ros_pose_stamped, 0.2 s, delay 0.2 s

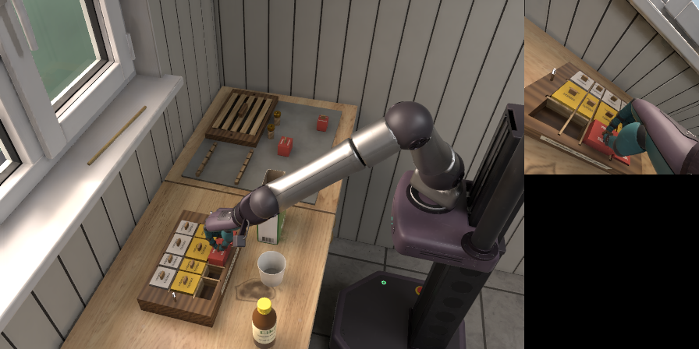R 595 314 96, 7 -1 -100, 100 -5 7, 0, tips 16 39 124, 17 55 125, 6 45 63, -10 43 56, -22 42 51. Base. Camera 283 984 1052, 20 -70 -69, -96 -27 -1
pose: {position: {x: 0.5947, y: 0.3136, z: 0.0964}, orientation: {x: 0.725, y: 0.688, z: 0.022, w: 0.026}}
gripper: {position: 0.0000}
thumb: {thumb_x: 0.0159, thumb_y: 0.0390, thumb_z: 0.1240}
index: {index_x: 0.0170, index_y: 0.0551, index_z: 0.1253}
middle: {middle_x: 0.0063, middle_y: 0.0448, middle_z: 0.0626}
ring: {ring_x: -0.0099, ring_y: 0.0431, ring_z: 0.0556}
little: {little_x: -0.0218, little_y: 0.0418, little_z: 0.0509}
base: {forward: 0.0000, left: 0.0000, turn_left: 0.000}

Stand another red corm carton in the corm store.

pose: {position: {x: 0.5941, y: 0.3137, z: 0.0789}, orientation: {x: 0.726, y: 0.687, z: 0.023, w: 0.025}}
gripper: {position: 0.0004}
thumb: {thumb_x: 0.0159, thumb_y: 0.0366, thumb_z: 0.1241}
index: {index_x: 0.0170, index_y: 0.0576, index_z: 0.1252}
middle: {middle_x: 0.0063, middle_y: 0.0448, middle_z: 0.0625}
ring: {ring_x: -0.0100, ring_y: 0.0433, ring_z: 0.0552}
little: {little_x: -0.0215, little_y: 0.0418, little_z: 0.0509}
base: {forward: 0.0000, left: 0.0001, turn_left: 0.000}
